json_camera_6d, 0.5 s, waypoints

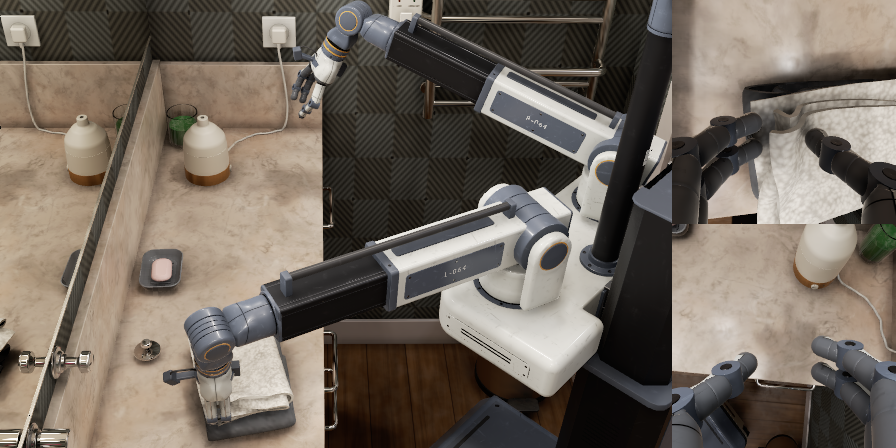R -78 -275 2008, -48 67 57, -17 -70 69, 42, tips 0 -30 145, 12 29 147, -12 29 147. L -207 309 1544, -6 57 82, -15 -82 56, 33, tips 0 25 145, 12 -25 146, -12 -25 146. Camera 1308, 1 -78 -63
{"right": {"position": [-0.078, -0.275, 2.008], "rotation": [-0.861, -0.235, -0.450, -0.169, -0.703, 0.691], "gripper": 0.042, "thumb": [0.000, -0.030, 0.145], "index": [0.012, 0.029, 0.147], "middle": [-0.012, 0.029, 0.147]}, "left": {"position": [-0.207, 0.309, 1.544], "rotation": [-0.988, 0.089, -0.130, -0.147, -0.816, 0.559], "gripper": 0.033, "thumb": [0.000, 0.025, 0.145], "index": [0.012, -0.025, 0.146], "middle": [-0.012, -0.025, 0.146]}}

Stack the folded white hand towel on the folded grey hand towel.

{"right": {"position": [-0.079, -0.275, 2.008], "rotation": [-0.860, -0.231, -0.456, -0.177, -0.703, 0.689], "gripper": 0.042, "thumb": [0.000, -0.030, 0.145], "index": [0.012, 0.029, 0.147], "middle": [-0.012, 0.030, 0.146]}, "left": {"position": [-0.208, 0.307, 1.547], "rotation": [-0.987, 0.089, -0.130, -0.144, -0.845, 0.516], "gripper": 0.025, "thumb": [0.000, 0.020, 0.146], "index": [0.012, -0.022, 0.146], "middle": [-0.012, -0.021, 0.147]}}
